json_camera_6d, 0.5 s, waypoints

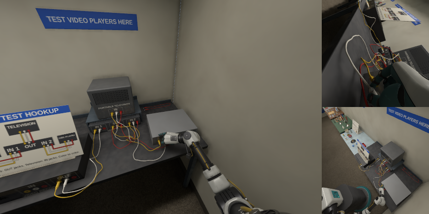R 28 253 775, -33 37 87, -94 -17 -29, 0, tips 17 39 124, 22 60 125, 5 40 64, -10 38 59, -29 94 107. Base. Head -21 32. Camera 688, 1 -83 -56
{"arm": {"position": [0.028, 0.253, 0.775], "rotation": [-0.041, 0.914, -0.405, -0.941, -0.171, -0.291], "gripper": 0.000, "thumb": [0.017, 0.039, 0.124], "index": [0.022, 0.060, 0.125], "middle": [0.005, 0.040, 0.064], "ring": [-0.010, 0.038, 0.059], "little": [-0.029, 0.094, 0.107]}, "base": [0.000, 0.000, 0.000], "head": [-0.374, 0.565]}

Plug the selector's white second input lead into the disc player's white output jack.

{"arm": {"position": [0.029, 0.255, 0.777], "rotation": [-0.038, 0.914, -0.404, -0.943, -0.166, -0.287], "gripper": 0.000, "thumb": [0.020, 0.056, 0.118], "index": [0.020, 0.045, 0.119], "middle": [0.005, 0.040, 0.064], "ring": [-0.010, 0.038, 0.060], "little": [-0.025, 0.089, 0.109]}, "base": [0.000, 0.000, 0.000], "head": [-0.374, 0.565]}
